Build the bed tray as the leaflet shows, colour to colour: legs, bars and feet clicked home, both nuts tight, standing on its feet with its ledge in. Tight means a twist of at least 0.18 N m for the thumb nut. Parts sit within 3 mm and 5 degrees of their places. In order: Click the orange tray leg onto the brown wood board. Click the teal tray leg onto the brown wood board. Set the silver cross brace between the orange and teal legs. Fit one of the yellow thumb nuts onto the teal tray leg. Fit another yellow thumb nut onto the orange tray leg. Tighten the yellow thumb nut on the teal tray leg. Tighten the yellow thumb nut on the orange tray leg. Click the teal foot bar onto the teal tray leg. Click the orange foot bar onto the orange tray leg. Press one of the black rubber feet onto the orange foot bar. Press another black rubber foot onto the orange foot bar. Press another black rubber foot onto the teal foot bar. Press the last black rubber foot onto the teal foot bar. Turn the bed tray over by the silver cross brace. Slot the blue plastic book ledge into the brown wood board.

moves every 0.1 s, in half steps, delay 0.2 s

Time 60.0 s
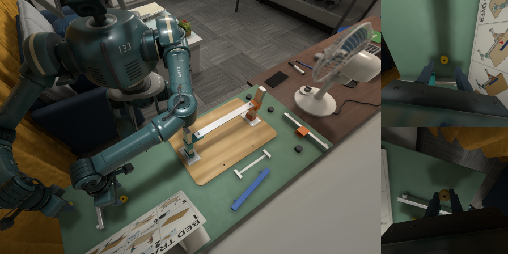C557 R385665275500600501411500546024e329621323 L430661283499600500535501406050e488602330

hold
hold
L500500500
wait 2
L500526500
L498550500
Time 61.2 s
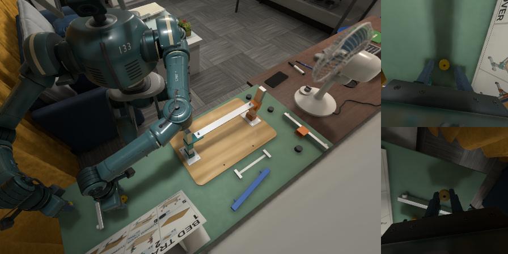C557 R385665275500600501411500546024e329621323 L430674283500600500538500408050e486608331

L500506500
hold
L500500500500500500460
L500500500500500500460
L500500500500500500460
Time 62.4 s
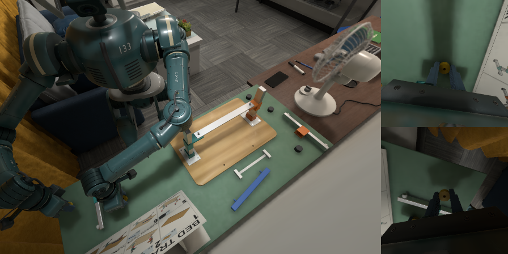C557 R385665275500600501411500546024e329621323 L430676283500600500538500408026e486609331

R499466494478480503500 L500416502
R501468494478482503500 L500412502
R501468494478480503500 L500406500
R499468494479480505500 L498402502
R501468494479482505500 L498398502
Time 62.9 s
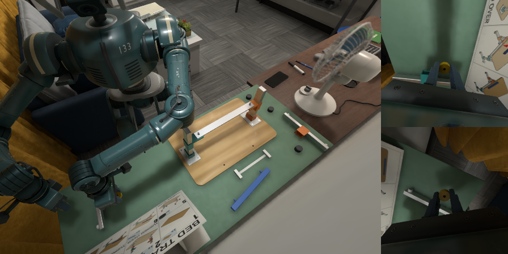C557 R385658274499599483405504531024e325618325 L430657283500600499538499408026e488598330

R501468496480482502500 L500402500
R502476498486486501500 L500430500
R500486498492492502500 L498462500
R502494498496496501500 L500484500
hold
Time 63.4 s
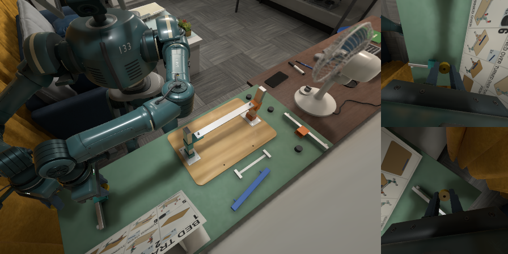C557 R385650273500594467401506515024e321615326 L430634283500600499538500408026e487587330

hold
hold
B500501501
B499505505
R500500500 B498510511
B498516517
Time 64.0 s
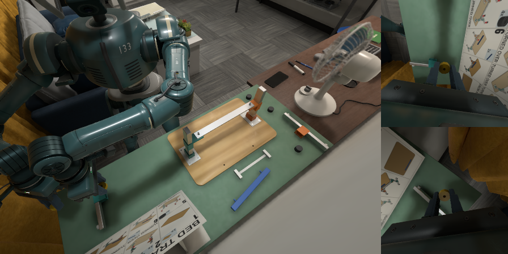C557 R387650273501594466401506514024e323615326 L431633283500600500539500408026e489587331

B497521522
B496525526
B495528530
B494531533
B494534535
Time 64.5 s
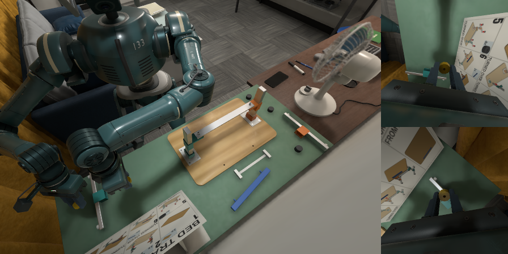C557 R410650275504594466400506505024e341615322 L453633289500600500547500412026e506587341

B494536537
B494536538
B493535538
B493534537
B494532534
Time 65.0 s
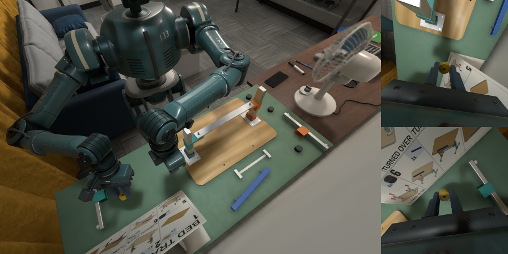C557 R447650282508594467401505491024e372615319 L488633302500600500559500419026e533587362

B495530531
B496527528
B496523524
B497518519
B498513514
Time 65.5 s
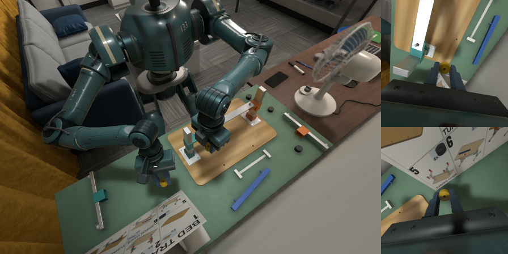C557 R476650292512594468402505479024e397615320 L514633317500600499568500426026e552587381

B499507508
hold
hold
hold
hold
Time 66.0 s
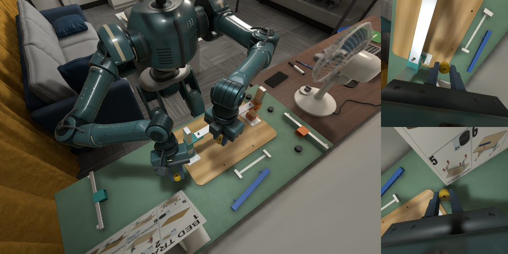C557 R482650295513594468403505477024e403615321 L520633321500600500570500428026e556587386

hold
hold
R504456509503492503500 L524498532500512500500
R508410519504484507500 L550494565500524500500
R514392527505478511500e532444478 L561494580500530500500
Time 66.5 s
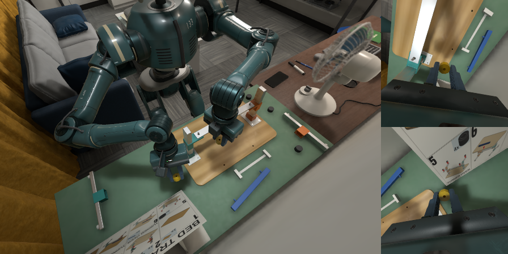C557 R483647295513594470403505475024e404614320 L521632323500600500567499426026e559587387

R516398533507474513500e530422479 L557494579502530500500
R520404541509472512500e531412483 L555494578504530499500
R524408550509472512500 L557494579504530499500
R533420564509470512500e538412495 L559494577502530502500
R539430573510468510500e540396503 L559494577502530502500
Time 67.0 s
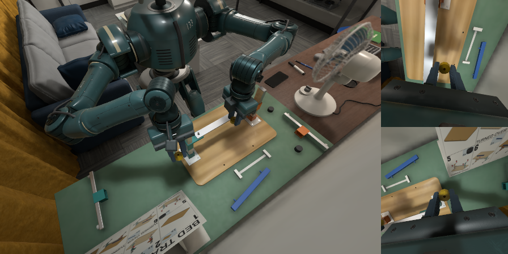C557 R489617307508597479414497450024e414595316 L539630346500600499541499409026e580589404

R538450577510466510500e537412508 L557494579502530500500
R539474579510466510500e540430512 L556496575502528500500
R539502571512466509500e538446512 L550504567502526500500
R535528564512466509500e530470507 L541514554502522500500
R526558550512466508500e529504500 L523518530
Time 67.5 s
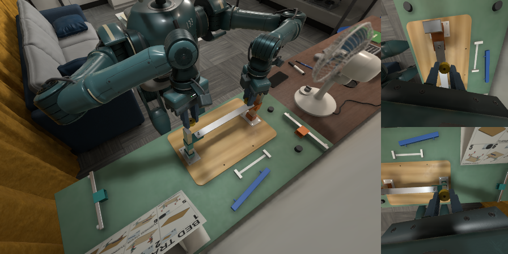C557 R498609326504599490432495427024e425573318 L552630365500600500518500402026e593590426

R520582541512468506500e525532492 L506518509
R514592526511474504500e516544490 L500510500500500500500
R509584514507484503500
R504558507502492502500
R500530502
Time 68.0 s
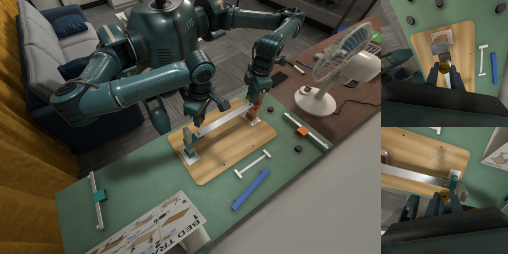C557 R503629336500600500453500412024e431579316 L555633369500600500513500401026e595592431

hold
hold
hold
R500500500
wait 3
L502508500
L504516499500500502500
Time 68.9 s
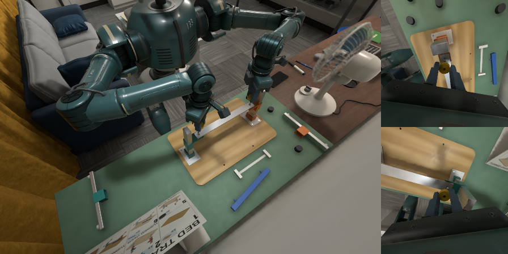C557 R503633336500600500454500411024e431581316 L555633369500600500513500401026e595592431

L506520499
L504518499502500502500
L502518500
L500518500
L500518500
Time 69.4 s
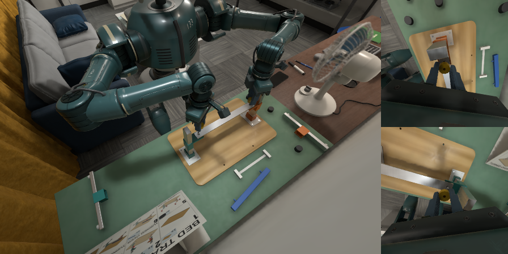C557 R503633336500600500454500411024e431581316 L556638368499600501513501401026e595594431

L500522500
L500522500500500502500
hold
hold
hold
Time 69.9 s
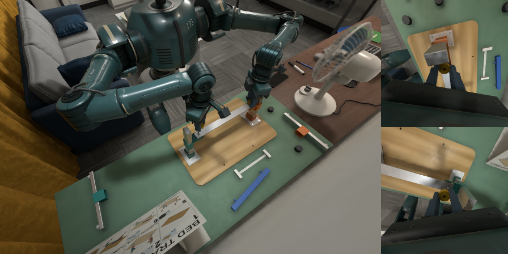C557 R503633336500600500454500411024e431581316 L557640369499600501513501401026e595595432

R497508497502500500500
R494518491
R491522490502500500500
R492522494502500500500
R495520495
R499520496
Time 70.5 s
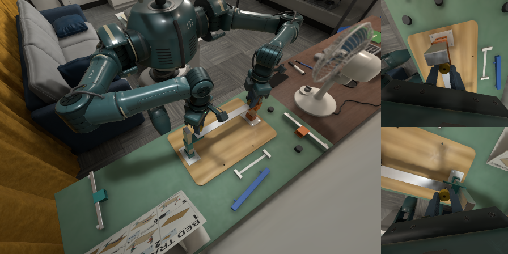C557 R501637335500600501454501411024e429584316 L557640369499600501513501401026e595595432

R502518500
R500516500
R500510500
hold
hold
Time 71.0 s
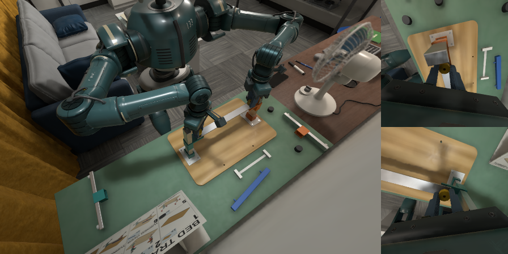C557 R501641334500600501454501411024e428586315 L556640369498600501513501401026e595595432

R500502500502538500500 L498504498500546500500
R500502500502578500500 L498504498498590500500
R500504500502592500500 L498504498498604502500
R500504500502594500500 L498504498498608500500
R500504500502592500500e496488501 L498504500498608500500
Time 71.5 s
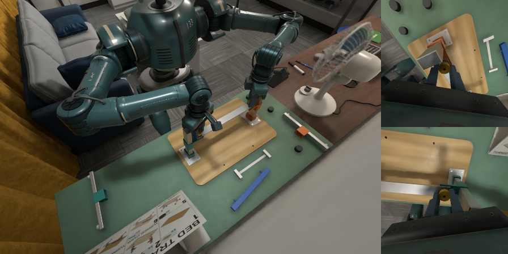C557 R501641334500600501425501434024e428586315 L556640369499600501471500404026e595596431

R500504500502592500500 L498504500498608502500
R500504500502592500500 L498504500500608502500
R500504500502592500500 L500504500500606500500
R500504500502594500500 L500504500498608500500e500496502
R500504500502594500500 L500504500498608500500
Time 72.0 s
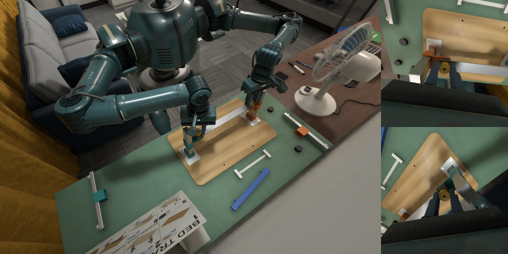C557 R501641334500600501401500515024e428583316 L556640368499600501404499472026e595597431

R500504500502594500500 L500504502500608500500
R500504500502586500500 L502506502500608500500
R500504500502552500500 L502506500500606500500
R500504500500518500500 L502506500500606500500
L502506500500606500500
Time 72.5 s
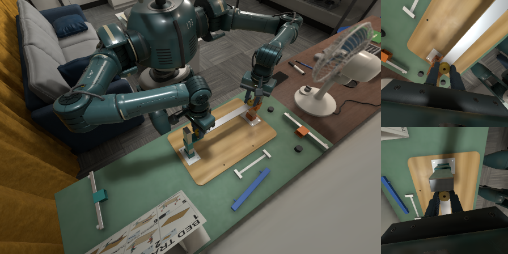C557 R501641334500600501444499583024e428582316 L556640369498600501425498566026e595597431

R500504500502500500500 L502506500498608500500
L502506500498608500500
L504506499498608500500e501498504
L503506497500608500500
L503506497498608500500
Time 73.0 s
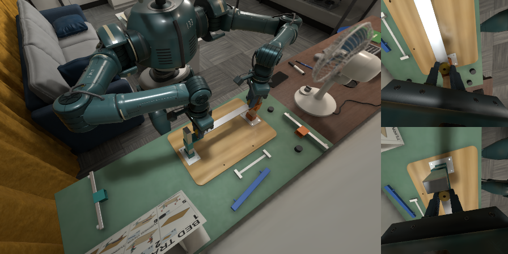C557 R501641334500600501447499585024e428582316 L556640369498600501525500597026e595597431

L503506497498606500500
L502506498498608500500
L502506498498608500500
L501506496498608500500
L501506496498608500500
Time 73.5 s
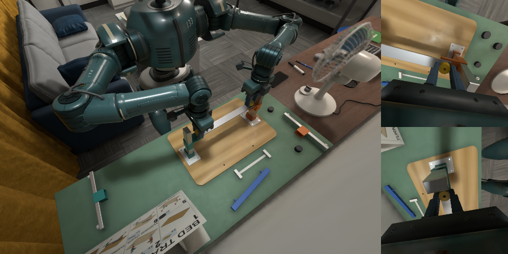C557 R501641334500600501447499585024e428582316 L556641369498600502595501531026e595597431

L501506496498600500500
L501506496498562500500
hold
hold
hold
